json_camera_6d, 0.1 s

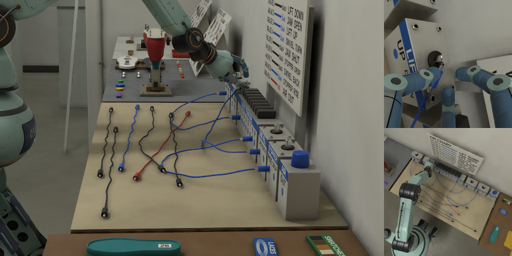R 161 -156 2074, 69 43 59, 71 -22 -67, 24, tips 0 -20 147, 17 10 147, -17 10 146. Base. Camera 1344, 2 -96 -28
{"arm": {"position": [0.161, -0.156, 2.074], "rotation": [0.156, -0.876, 0.456, 0.708, -0.222, -0.670], "gripper": 0.024, "thumb": [0.000, -0.020, 0.147], "index": [0.017, 0.010, 0.147], "middle": [-0.017, 0.010, 0.146]}, "base": [0.000, 0.000, 0.000]}

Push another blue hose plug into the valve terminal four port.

{"arm": {"position": [0.158, -0.155, 2.075], "rotation": [0.135, -0.878, 0.459, 0.726, -0.228, -0.649], "gripper": 0.024, "thumb": [0.000, -0.020, 0.147], "index": [0.017, 0.010, 0.147], "middle": [-0.017, 0.010, 0.146]}, "base": [0.000, 0.000, 0.000]}
